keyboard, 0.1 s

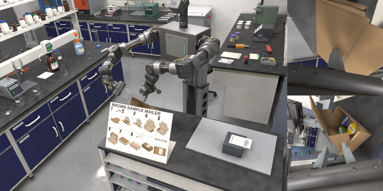R -194 958 1508, 78 47 -42, -60 75 -28, 38. L -82 947 1419, -33 94 11, -70 -17 -69, 0. Base. Camera 1995, -5 54 84, 100 9 0

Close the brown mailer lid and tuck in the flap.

R> a2 r3 k3 e2 l2 z10 L> z3
